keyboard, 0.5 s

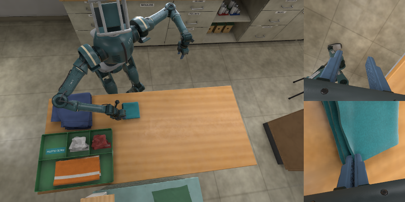R -116 1290 391, 41 91 4, 90 -42 11, 3. L 337 1147 909, 0 100 -1, 35 -1 -94, 44. Base. Camera 1323, 7 92 38, 100 -8 0

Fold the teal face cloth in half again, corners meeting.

R> a2 q1 j2 z39
